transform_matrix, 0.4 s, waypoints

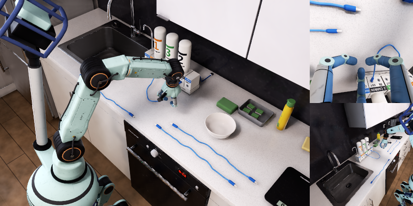R 493 -39 1007, 11 20 -97, 23 95 22, 22, tips 0 -19 133, 16 10 132, -17 9 133. Base. Camera -201 -886 2080, 41 58 -71, 81 -58 0
matrix: -0.967 0.230 0.111 0.493 0.249 0.947 0.203 -0.039 -0.059 0.224 -0.973 1.007; gripper: 0.022; thumb: 0.000 -0.019 0.133; index: 0.016 0.010 0.132; middle: -0.017 0.009 0.133
base: 0.000 0.000 0.000

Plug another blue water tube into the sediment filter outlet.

matrix: -0.980 -0.198 0.003 0.444 -0.196 0.972 0.129 -0.087 -0.029 0.126 -0.992 0.995; gripper: 0.023; thumb: 0.000 -0.020 0.132; middle: -0.016 0.010 0.132
